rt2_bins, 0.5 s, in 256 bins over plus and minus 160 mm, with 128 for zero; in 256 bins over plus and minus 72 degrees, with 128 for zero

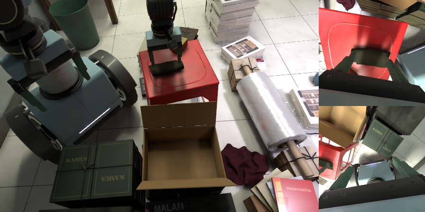R 380 -41 652, 0 0 -100, 0 -100 0, 110. L 369 303 480, 0 0 -100, -64 -77 0, 86. Camera 767 -70 979, -46 35 -82, 72 69 -11

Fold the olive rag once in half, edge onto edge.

0 128 128 128 128 128 128 0 124 131 126 127 128 163 92
